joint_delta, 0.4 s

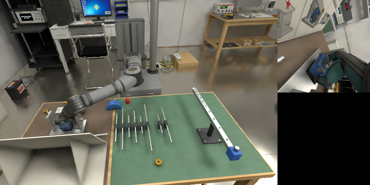R joints -6 84 -86 66 42 67 33, 447 -366 40, -39 -3 -92, -1 -100 4, 34, tips 11 14 105, 18 60 106, 5 61 105. Torso joints 486. Base. Camera 1023 -28 637, -80 5 -60, 8 100 -2

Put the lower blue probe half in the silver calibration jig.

R498498500505500500496504t500498500i500503500m500503500 B500500500
